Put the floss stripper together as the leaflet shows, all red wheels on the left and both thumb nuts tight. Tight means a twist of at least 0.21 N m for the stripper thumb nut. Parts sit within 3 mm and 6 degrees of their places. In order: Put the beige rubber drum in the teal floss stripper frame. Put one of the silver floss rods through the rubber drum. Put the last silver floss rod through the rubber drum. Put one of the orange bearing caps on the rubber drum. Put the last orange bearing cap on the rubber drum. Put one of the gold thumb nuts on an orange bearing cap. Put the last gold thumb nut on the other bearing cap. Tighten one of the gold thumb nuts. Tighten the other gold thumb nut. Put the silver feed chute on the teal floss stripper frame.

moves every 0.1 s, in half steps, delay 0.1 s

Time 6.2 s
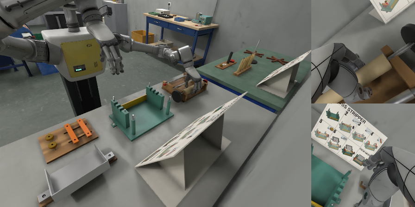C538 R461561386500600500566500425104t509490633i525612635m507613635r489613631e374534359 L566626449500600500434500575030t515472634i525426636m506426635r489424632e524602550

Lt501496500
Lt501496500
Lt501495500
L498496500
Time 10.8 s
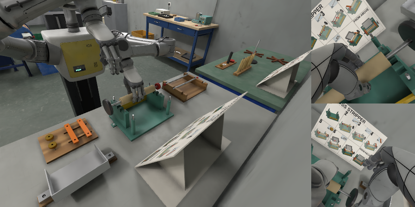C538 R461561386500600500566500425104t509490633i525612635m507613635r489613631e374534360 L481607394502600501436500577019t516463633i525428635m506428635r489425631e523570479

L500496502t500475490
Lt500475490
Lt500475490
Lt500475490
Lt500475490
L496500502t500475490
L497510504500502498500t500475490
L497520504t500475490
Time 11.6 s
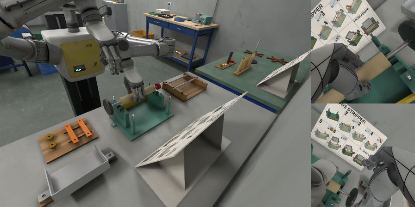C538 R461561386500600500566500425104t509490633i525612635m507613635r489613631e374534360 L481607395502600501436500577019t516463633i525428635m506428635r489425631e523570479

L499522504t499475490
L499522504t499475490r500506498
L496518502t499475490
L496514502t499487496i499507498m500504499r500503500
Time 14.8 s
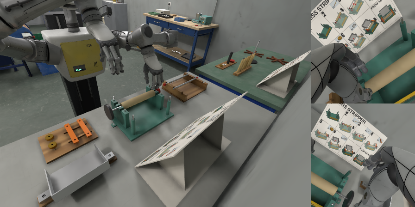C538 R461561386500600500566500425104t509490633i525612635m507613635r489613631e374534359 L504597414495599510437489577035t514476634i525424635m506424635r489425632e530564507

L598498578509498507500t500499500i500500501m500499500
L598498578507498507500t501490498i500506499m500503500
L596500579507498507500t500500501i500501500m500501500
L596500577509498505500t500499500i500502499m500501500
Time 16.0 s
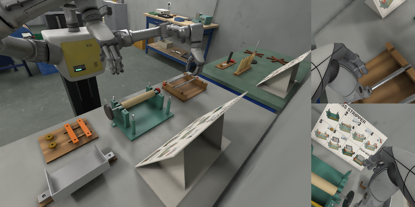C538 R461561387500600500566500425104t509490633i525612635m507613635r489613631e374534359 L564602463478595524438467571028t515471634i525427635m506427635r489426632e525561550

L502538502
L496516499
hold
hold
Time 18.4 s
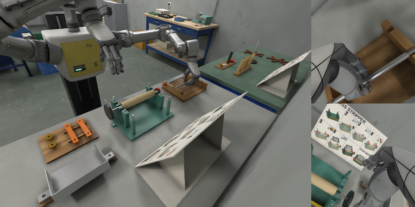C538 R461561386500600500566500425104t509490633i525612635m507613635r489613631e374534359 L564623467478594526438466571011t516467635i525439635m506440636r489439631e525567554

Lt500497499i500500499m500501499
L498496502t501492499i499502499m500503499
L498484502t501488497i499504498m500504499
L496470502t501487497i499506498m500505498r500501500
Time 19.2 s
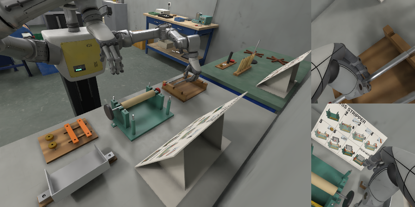C538 R461561386500600500566500425104t509490633i525612635m507613635r489613631e374534359 L564616468478594526438466571008t516464634i525440636m506440636r489439631e524564555

Lt501488496r500501500
Lt501487496
Lt501487496
Lt501488496m500506497
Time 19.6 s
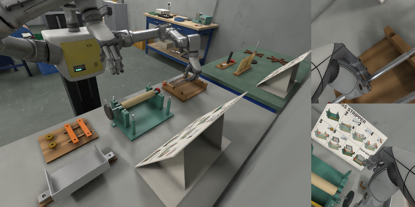C538 R461561386500600500566500425104t509490633i525612635m507613635r489613631e374534359 L564616468478594526438466571008t516464634i525440636m506440636r489440631e524564554

L494496499t501488496r500501499
Lt501488496
L496494499t501488497r500501500
Lt501488497r500500501
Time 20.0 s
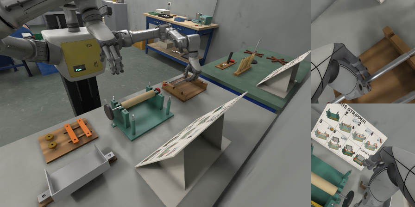C538 R461561386500600500566500425104t509490633i525612635m507613635r489613631e374534359 L564616467478594526438466571008t516465634i525440636m506440636r489440631e524564554

Lt501488497
Lt501487496r500501499
L496490500t501487496r500502499
L498476500t501487496
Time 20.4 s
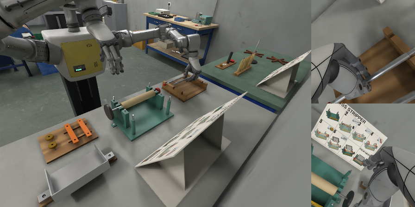C538 R461561386500600500566500425104t509490633i525612635m507613635r489613631e374534359 L563615467478594526438466571008t516465634i525440636m506440636r489440631e524564554

L496452497502500504500t501488496r500501500
L491426491507500505500t501488496i498507497e508484469
L477414475511500507500t501488496e514480448
L451420448513500510500t501487497e520484421
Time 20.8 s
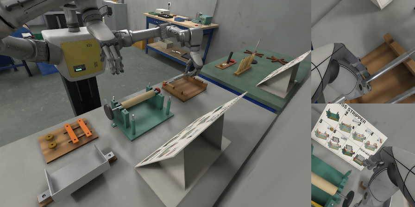C538 R461561387500600500566500425104t509490633i525612635m507613635r489613631e374534359 L561602465475592529439461569008t516465634i524440636m506440636r489440631e526561549

L428444424516500512500t500488497
L418472411518502512500t500488496
L414492408518502512500t500488496
L410498406516500514500t500488496
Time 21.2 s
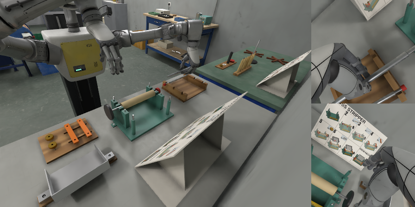C538 R461561386500600500566500425104t509490633i525612635m507613635r489613631e374534359 L545595447467585540444448564008t516465634i524440636m506440636r489440631e530560528

L410500408516500514500t500488496e498482389
L412500410516500512500t500488497e487460395
L412500410513500510500t500488497e481462394
L412500410514500512500t500488497e474470388
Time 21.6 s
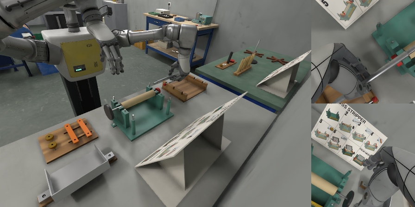C538 R461561386500600500566500425104t509490633i525612635m507613635r489613631e374534360 L528595430460577549449437558008t516465634i524440636m506440636r489440631e529556511

L414500410514500512500t500488496e466472387
L416498408514500512500t500488496e455474383
L416498410513500510500t500488496e449488379
L416500410513500510500t500488497e439494381
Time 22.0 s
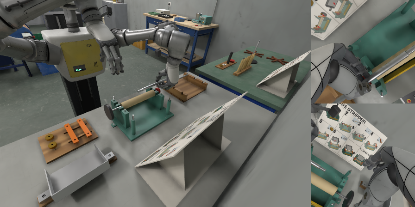C538 R461561386500600500566500425104t509490633i525612635m507613635r489613631e374534360 L510595410453567557456426550008t516464634i524440636m506440636r489440631e522549486

L424514423511500511500t500488497e441498395
L440536441509500507500t500488497e452514419
L464546466505500505500t500488496m500506497
L484542488t499488496
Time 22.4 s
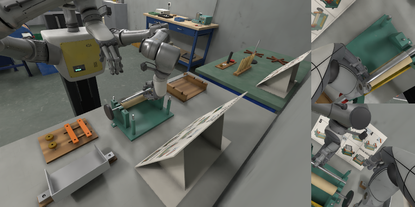C538 R461561386500600500566500425104t509490633i525612635m507613635r489613631e374534360 L495600395449558563461419543008t516464634i524440636m506440636r489440631e510549465

L498524500t499488496
L500508504t499488497
L499500504t499488497
Lt499488497
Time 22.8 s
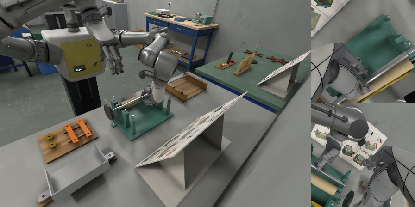C538 R461561386500600500566500425104t509490633i525612635m507613635r489613631e374534360 L495605394448557563462418543008t516465634i524440636m507440636r489440631e510553462

Lt499488496
Lt499488496
Lt499488496
L502498504t499488497
Lt499488497
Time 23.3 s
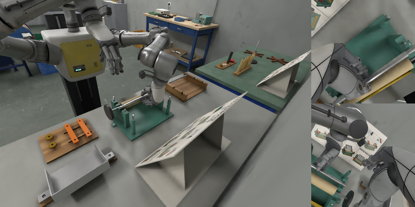C538 R461561386500600500566500425104t509490633i525612635m507613635r489613631e374534359 L494605394448558563462418543008t516465634i524440636m507440636r489440631e510553463

L500498504t499488497
Lt499488496
Lt499488496
Lt499488496
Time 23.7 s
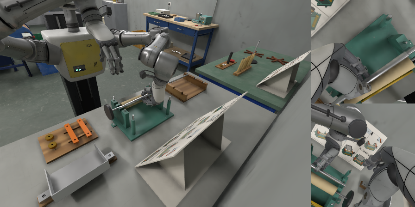C538 R461561386500600500566500425104t509490633i525612635m507613635r489613631e374534360 L495606394448558563462418543008t516465635i524440636m507440636r489440631e510553463

L496500502500502500500t499488497
L496506502500504500500t499488497
L496510502t499488497
L496512502500502500500t499488496
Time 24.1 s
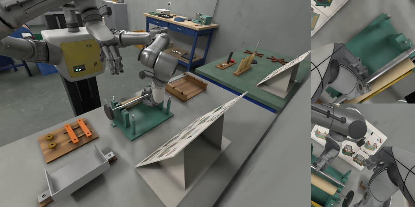C538 R461561386500600500566500425104t509490633i525612635m507613635r489613631e374534360 L495607394449558564463418544008t516465635i524440636m507440636r489440631e510554463

L498512502t499488496
L498512502t499491497i500505498m499505498
Lt499497499i500502499m500502499
Lt500500501i499500500m500499500r500499500
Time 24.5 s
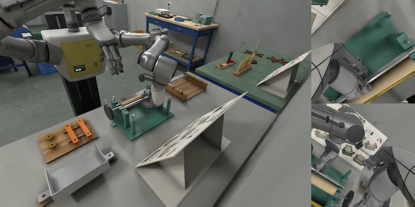C538 R461561386500600500566500425104t509490633i525612635m507613635r489613631e374534360 L495609394449558564463418544008t516465634i525440636m507440636r489440631e511555463

Lt500501500i499499500
Lm500499500r500499500
Lt500501499i500500499r500499500
Lt500503500i500498500m500498499r500497500
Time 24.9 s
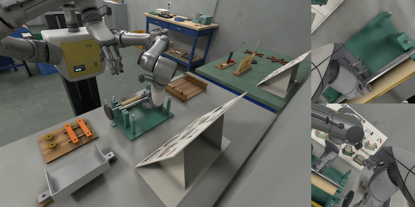C538 R461561386500600500566500425104t509490633i525612635m507613635r489613631e374534360 L495610394449558564463418544012t516466635i524438636m507438637r489439631e511555463

Lt499506500i500492500m500493499r500492500
Lt499506500i500489500m500490499r500491500
Lt500503500i501491499m500491498r500493500
Lt500499500i501496499m500496499r500496500
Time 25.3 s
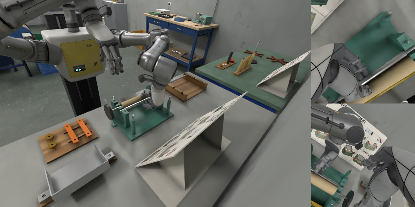C538 R461561386500600500566500425104t509490633i525612635m507613635r489613631e374534360 L494610394449558564463418544027t515472634i524429636m507429635r489431631e511555463

Li500501500m500501500
hold
hold
Li500501500
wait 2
L505490493
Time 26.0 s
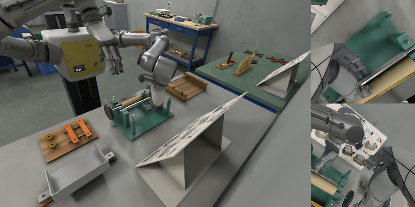C538 R461561386500600500566500425104t509490633i525612635m507613635r489613631e374534359 L494610394449557564463418544025t515470634i525428635m507429635r489428631e511555463

L512478484498500498500t500501500i500499500m500499500r500499500
L518454482495500495500
L525436491491500493500r500499500
L541444535487500490500t500501500e524462549
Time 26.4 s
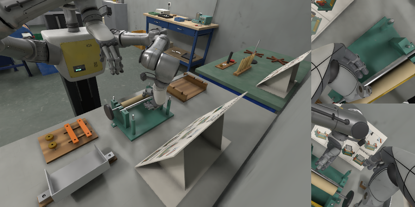C538 R461561386500600500566500425104t509490633i525612635m507613635r489613631e374534360 L498603391451560563461420546027t515471634i525428635m507428635r489427631e508552461

L557468584482498486500e561468605
L568482610482498486500e569480631
L571492614484498488500e557488632
L566496609485498490500e544492628
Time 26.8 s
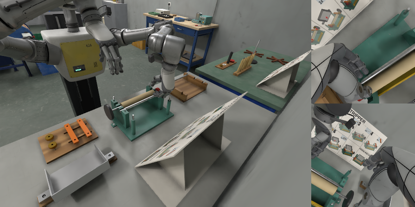C538 R461561387500600500566500425104t509490633i525612635m507613635r489613631e374534359 L511597408457572554453431555028t515471634i525428635m507428635r489427631e521545488

L563498605484500488500
L564498607486500488500
L564496609486498488500
L564496609484498488500
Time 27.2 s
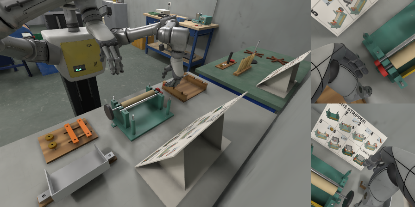C538 R461561386500600500566500425104t509490633i525612635m507613635r489613631e374534359 L524597428463581546448441561028t515471634i525428635m507428635r489427631e526545510

L564496607485500490500e493502620
L566496607487500490500
L563496605486498488500
L561506605486498488500
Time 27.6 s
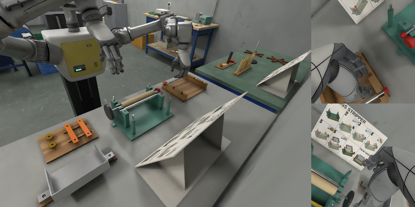C538 R461561387500600500566500425104t509490633i525612635m507613635r489613631e374534359 L541597454471589534442455568028t515471634i525428635m507428635r489427631e523546545

L554522598488500487500
L537546574491500491500
L522562546493498495500
L509554521
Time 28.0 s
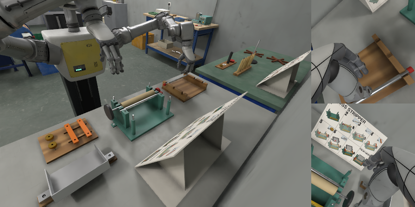C538 R461560387500600500566500425104t509490633i525612635m507613635r489613631e374534359 L551603471477594526439465571028t515471634i525428635m507428635r489427631e518548560

L501536506500500498500
L496518500
hold
hold
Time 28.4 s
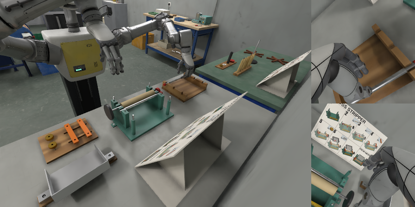C538 R461561386500600500566500425104t509490633i525612635m507613635r489613631e374535359 L553612474478594525438467571028t515471634i525428635m507428635r489427631e517550563

hold
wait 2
L496496499
L494496497
hold
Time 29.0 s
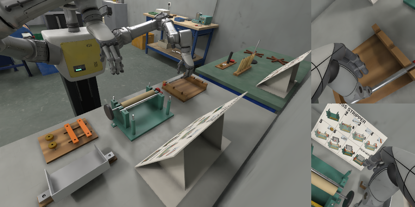C538 R461561387500600500566500425104t509490633i525612635m507613635r489613631e374534359 L552612473478594525438467571028t515471634i525428635m507428635r489427631e517550563

hold
hold
L493504507
L488512514
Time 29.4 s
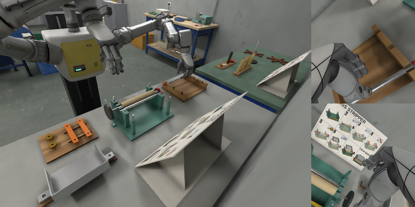C538 R461561386500600500566500425104t509490633i525612635m507613635r489613631e374534359 L552612473478594525438467571028t515471634i525428635m507428635r489427631e517550563

L486520516
L488524516
L489528511
L491530509t500498500i500501500m500501500r500502500
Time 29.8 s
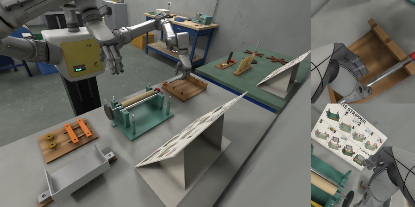C538 R461561387500600500566500425104t509490633i525612635m507613635r489613631e374534359 L550617477478594525438467571028t515471634i525428635m507428635r489427631e516551565

L493526507t501494500i500505500m500505500r500505500
L495520505r500505500
L496510502t501495500i500505500m500505500r500505500
Lt501496500i500505500m500505500r500505500
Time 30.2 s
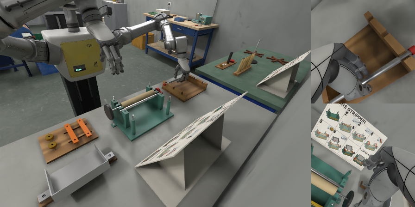C538 R461561387500600500566500425104t509490633i525612635m507613635r489613631e374534359 L549623478478594525438467571017t516466634i525432635m507433635r489432631e515552566

Lt501496500i500505500m500505500r500505500
Lt501496500i500505500m500505500r500505500
Lt501496500i500505500m499500500r500505500
Lt500496498i500502499m500501499r500505500
